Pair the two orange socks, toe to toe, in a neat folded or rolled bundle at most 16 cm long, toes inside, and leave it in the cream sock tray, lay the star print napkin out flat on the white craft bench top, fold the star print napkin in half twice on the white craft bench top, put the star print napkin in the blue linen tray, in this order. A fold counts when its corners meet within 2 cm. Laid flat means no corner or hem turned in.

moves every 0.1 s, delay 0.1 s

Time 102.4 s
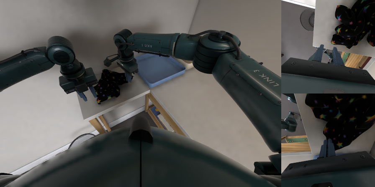C551 R485598354500600501438499579002e548534314 L446591320500600500587500549030e382549283 E500552

R507487504500510500500 L504512506
R508490504500510500500 L504512505
R509493504500509500500 L503510503
L502506502
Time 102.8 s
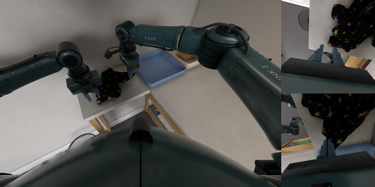C551 R488592356500600501450499587002e550531315 L448596323500600500587500549030e384551284 E500552

R502499501 L501502501
R500500500500500500500
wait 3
L499500500
hold
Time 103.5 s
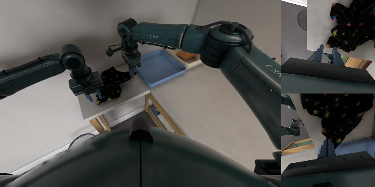C551 R489591357500600501454499589002e551530315 L448598323500600500587500549030e384552285 E500552

hold
hold
L500504500
L500508499
L501510499
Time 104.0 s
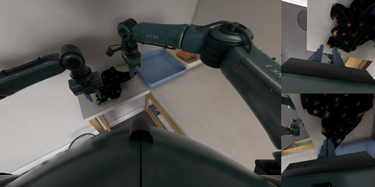C551 R489591357500600501454499589002e551530315 L448598323500600500587500549030e384552284 E500552

L501510500
L501511500
L500511500
L500511500
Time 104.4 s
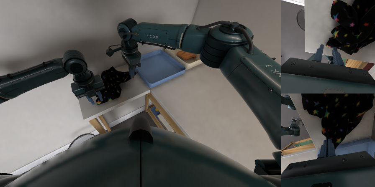C551 R489591357500600501454499589002e551530315 L448603323500600500587500549030e384554284 E500552

L500511500
L500510500
L500508500
hold
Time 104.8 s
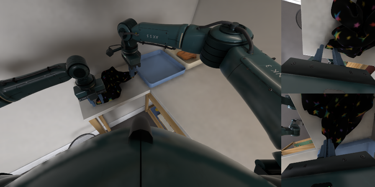C551 R489591357500600501454499589002e551530315 L448607323499600500587500549030e385556283 E500552

hold
L500501500
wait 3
L501501500499500500490
hold
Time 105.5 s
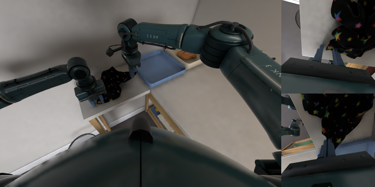C551 R489591357500600501454499589002e551530315 L448608323500600500587500549030e385556283 E500552

L501501500
hold
L500501500
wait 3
L501501501500500500490
L502501501
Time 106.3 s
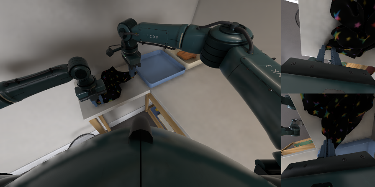C551 R489591357500600501454499589002e551530315 L449608323500600500587500549020e385556284 E500552

hold
hold
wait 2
L501501500500500500495
L502501501500500500495
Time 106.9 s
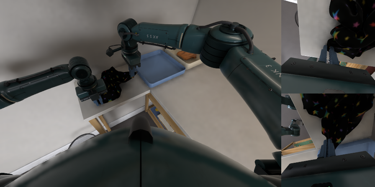C551 R489591357500600501454499589002e551530315 L449608323500600500587500549009e385557284 E500552

hold
hold
hold
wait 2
R505493497500503500500 L500495500
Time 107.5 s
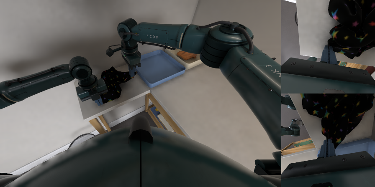C551 R489591357500600501454499589002e551530315 L450608324500600500587500548002e386557284 E500552

R510486493500505500500 L501489500500501500500
R513483490500506500500 L501485500500502500500
R513485488499506500500 L501485500500503500500
R513487487499507500500 L502485500500503500500e500491504
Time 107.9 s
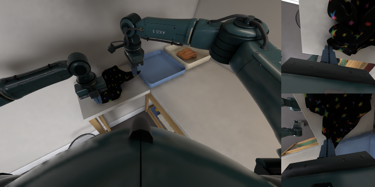C551 R492587354500600501460499591002e556527315 L450605323500600500588500547002e386556285 E500552

R514489485500507500500 L502486499
R516490483500507500500 L502485499500502500500
R516491482500506500500 L502485499500503500500
R517493481499506500500 L502485497500505500500
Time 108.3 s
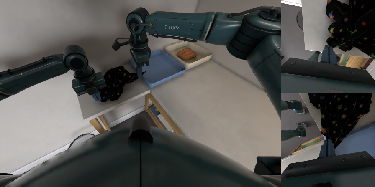C551 R500581347500600501470499595002e566523314 L451597323500600500590500543002e386552286 E500552

R518494480499507500500 L501486496500506500500
R518494480500507500500 L501485496500506500500
R517494479500507500500 L502484495500507500500
R517495479499507500500e520492493 L503484493500507500500
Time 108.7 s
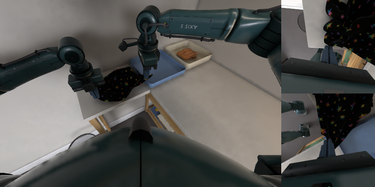C551 R507579338499600501480499598002e576521312 L451591321500600500593500536002e386550287 E500552

R516496480499506500500 L503485492500507500500
R516497480500505499500 L504486492500507501500
R516497480500504499500 L505487492499507501500e501489505
R516497480499504500500 L505488492499507500500e500485504
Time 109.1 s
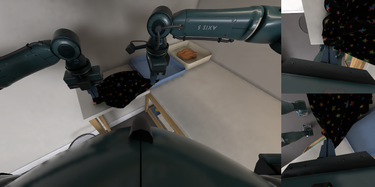C551 R514577329500600501488499599002e585519308 L453585318499600500597500525002e386548288 E500552

R516498479499504500500 L505489492500508500500
R515498479500504500500 L505490491500508500500
R515497479500504500500 L506491490500508500500
R515497480499504500500 L506491489500508500500e500490502
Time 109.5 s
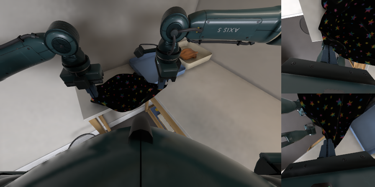C551 R521576321500600501494499600002e593517305 L455580314499600500599501514002e387543290 E500552

R514498480499504500500 L506492489500508500500e500485502
R514499481500504500500 L506492489500508500500
R513500483500503499500 L507494489499507500500
R508500490 L505496493499505500500
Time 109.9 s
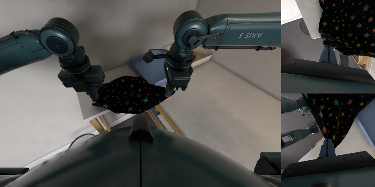C551 R527576312499600501500499600002e600517300 L458577310499600500600501502002e387539291 E500552

hold
hold
hold
hold
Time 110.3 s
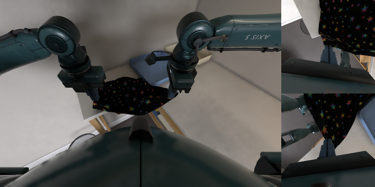C551 R528575311500600501500499600002e602517299 L459576308499600500600501499002e388539292 E500552

hold
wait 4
L500500500501500500500
hold
hold
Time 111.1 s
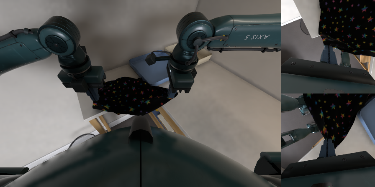C551 R528576311500600501500499600002e602517299 L459576309499600500600501499002e388539292 E500552

B499500496
B497501488
B495501478
R500499499 B493502468
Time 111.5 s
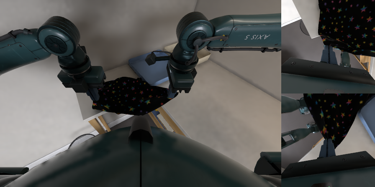C551 R528576311500600501500499600002e602517299 L459576308499600500600501499002e388539292 E500552

B491502459
B489503450
B487503443
B486504436
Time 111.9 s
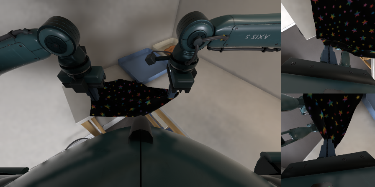C551 R528575310500600501500499600002e602517299 L459576308499600500600501499002e388539292 E500552

B485504430
B484504425
B482505421
B482505419
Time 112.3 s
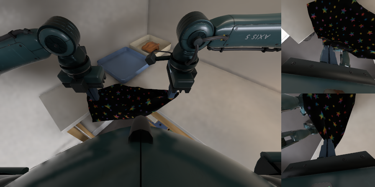C551 R528575310500600501500499600002e602517299 L459576308499600500600501499002e388539292 E500552

B482505418
B482505418
B482505419
B483505421
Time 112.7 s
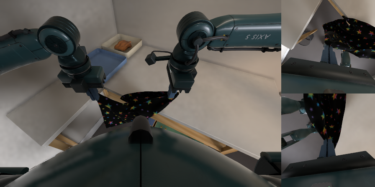C551 R528575310500600501500499600002e602517299 L459576308499600500600501499002e388539292 E500552

B484505425
B484504429
B485503435
B487503441
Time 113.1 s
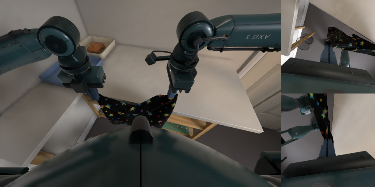C551 R528575310500600501500499600002e602517299 L459576308499600500600501499002e388539292 E500552

B489503448
B491503457
B493502466
B494501475
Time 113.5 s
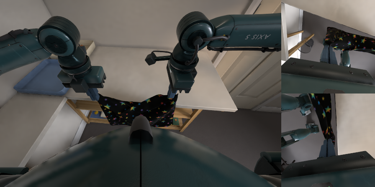C551 R528575310500600501500499600002e602517299 L459576308499600500600501499002e388539292 E500552

B496500485
hold
hold
B500500500
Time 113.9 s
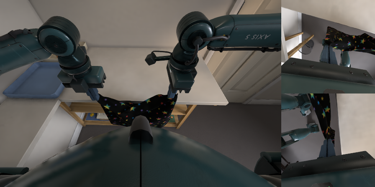C551 R528575310500600501500499600002e602517299 L459576309499600500600501499002e388539292 E500552

hold
hold
hold
hold
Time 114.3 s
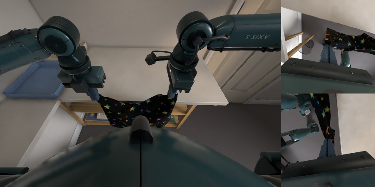C551 R528575310500600501500499600002e602517299 L459576309499600500600501499002e388539292 E500552

hold
hold
hold
hold
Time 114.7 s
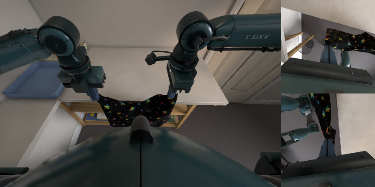C551 R528575310500600501500499600002e602517299 L459576308499600500600501499002e388539292 E500552

hold
hold
hold
hold
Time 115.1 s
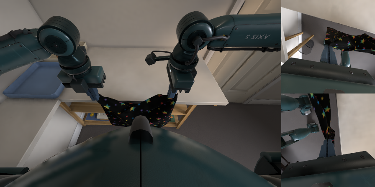C551 R528575310500600501500499600002e602517299 L459576308499600500600501499002e388539292 E500552

hold
hold
hold
hold
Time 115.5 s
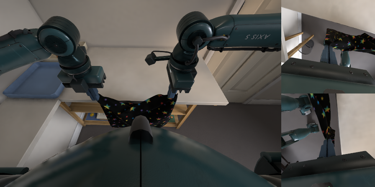C551 R528575310500600501500499600002e602517299 L459576308499600500600501499002e388539292 E500552

hold
hold
hold
hold
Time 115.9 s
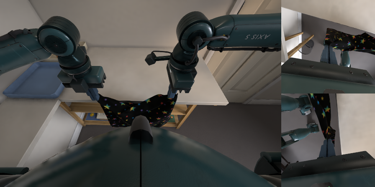C551 R528575310500600501500499600002e602517299 L459576308499600500600501499002e388539292 E500552

hold
hold
hold
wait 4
R502501501500501500500 L501500502500494500500
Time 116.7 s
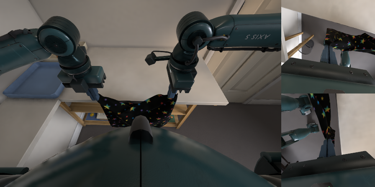C551 R528575310500600501500499600002e602517299 L459576308499600500600501499002e388539292 E500552

R505501502500502500500 L501501504500488500500
R506501503500502500500 L501501505500485500500
R506501503500502500500 L501501505500484500500
R506502504500502500500 L501501505500484500500
